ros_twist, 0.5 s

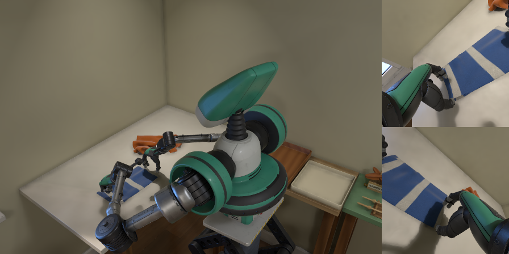R 527 -78 54, 1 0 -100, 100 0 1, 57, tips 15 11 124, 24 83 125, 6 83 125, -10 40 66, -21 39 59. L 534 156 49, -1 0 -100, -100 4 1, 58, tips 15 -11 124, 24 -83 125, 6 -83 125, -10 -40 66, -22 -39 60. Base. Camera -424 848 1072, 52 -68 -51, -79 -61 0

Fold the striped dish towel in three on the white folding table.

right_twist: {linear: {x: -0.003, y: 0.001, z: -0.054}, angular: {x: 0.00, y: 0.00, z: -0.01}}
right_gripper: {position: 0.057}
right_thumb: {thumb_x: 0.000, thumb_y: 0.000, thumb_z: 0.000}
right_index: {index_x: 0.000, index_y: 0.000, index_z: 0.000}
right_middle: {middle_x: 0.000, middle_y: 0.000, middle_z: 0.000}
right_ring: {ring_x: 0.000, ring_y: 0.000, ring_z: 0.000}
right_little: {little_x: 0.000, little_y: 0.000, little_z: 0.000}
left_twist: {linear: {x: -0.002, y: -0.001, z: -0.046}, angular: {x: -0.01, y: -0.02, z: -0.01}}
left_gripper: {position: 0.058}
left_thumb: {thumb_x: 0.000, thumb_y: 0.000, thumb_z: 0.000}
left_index: {index_x: 0.000, index_y: 0.000, index_z: 0.000}
left_middle: {middle_x: 0.000, middle_y: 0.000, middle_z: 0.000}
left_ring: {ring_x: 0.000, ring_y: 0.000, ring_z: 0.000}
left_little: {little_x: 0.000, little_y: 0.000, little_z: 0.000}
cmd_vel: {linear: {x: 0.000, y: 0.000}, angular: {z: 0.000}}
